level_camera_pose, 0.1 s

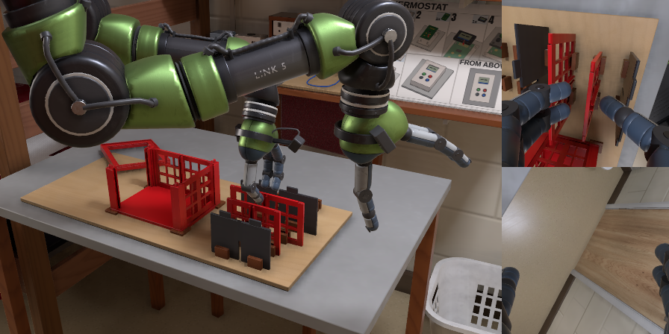R 219 348 687, 59 80 13, 78 -60 17, 126, tips 0 -75 146, 12 74 147, -12 74 147. L 20 473 941, 10 98 18, -49 21 -85, 27, tips 0 23 145, 12 -22 146, -12 -22 146. Base. Camera 626, -1 41 91, 100 1 0
R555587422559580513578440517126t500500500i500500500m500500500 L505618485510598518451521415027t500500500i500500500m500500500 B500500500

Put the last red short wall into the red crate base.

L505621486510598518451521415028
